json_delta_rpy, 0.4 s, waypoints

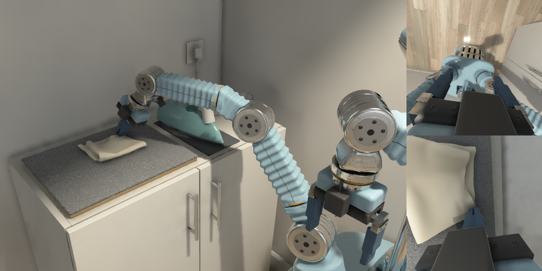R 284 -794 840, 24 -47 -85, 8 -86 50, 3. L 312 -20 957, 0 0 -100, 0 -100 0, 94. Camera 816 200 1428, -58 -66 -48, -75 66 0

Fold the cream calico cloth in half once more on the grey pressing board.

{"right": {"position": {"x": 4.5, "y": 0.1, "z": -1.1}, "rotation": {"roll": 0.1, "pitch": -0.2, "yaw": 0.1}, "grip": 0.07}, "left": {"position": {"x": 0.1, "y": 0.1, "z": 0.1}, "rotation": {"roll": -0.1, "pitch": 0.0, "yaw": 0.0}}}
